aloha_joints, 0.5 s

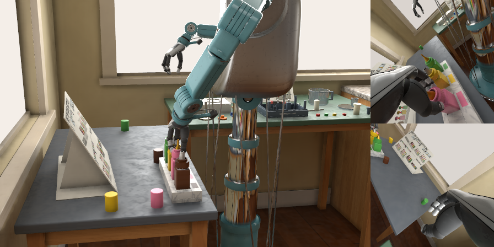R joints -37 52 36 114 80 -63 -34, 299 -449 278, 0 0 -100, 87 50 0, 35, tips 16 22 124, 21 72 126, 4 72 125. L joints 58 76 -117 103 -42 12 84, 258 332 128, 1 0 -100, -41 91 0, 34, tips 16 -20 124, 22 -68 125, 3 -69 125. Torso joints 574. Base. Camera 233 1664 588, 0 -96 -26, -100 -1 1
[1.018, 1.329, -2.042, 1.803, -0.727, 0.211, 1.459, 0.35, 0.016, -0.020, 0.124, 0.022, -0.068, 0.125, 0.003, -0.069, 0.125, -0.650, 0.911, 0.621, 1.993, 1.397, -1.091, -0.594, 0.36, 0.016, 0.022, 0.124, 0.021, 0.072, 0.126, 0.004, 0.072, 0.125, 0.574, 0.000, 0.000, 0.000]

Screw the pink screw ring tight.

[1.126, 1.075, -1.999, 1.537, -1.020, 0.957, 0.980, 0.20, 0.016, -0.047, 0.116, 0.020, -0.050, 0.119, 0.004, -0.060, 0.122, -0.650, 0.911, 0.622, 1.993, 1.397, -1.091, -0.594, 0.37, 0.016, 0.021, 0.124, 0.021, 0.072, 0.126, 0.004, 0.072, 0.125, 0.574, 0.000, 0.000, 0.000]
